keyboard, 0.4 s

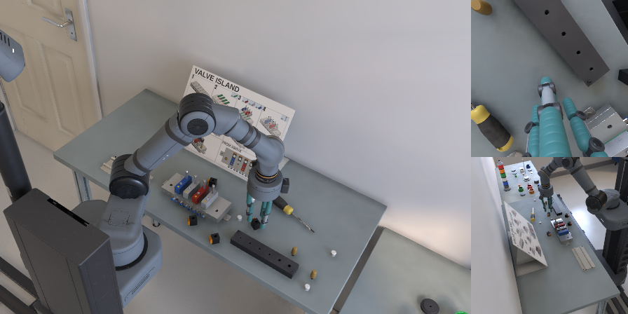R 160 1171 936, 0 100 0, -54 0 -84, 39. Base. Camera 2087, 5 69 72, 100 -7 0

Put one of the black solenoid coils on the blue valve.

> f19 w1
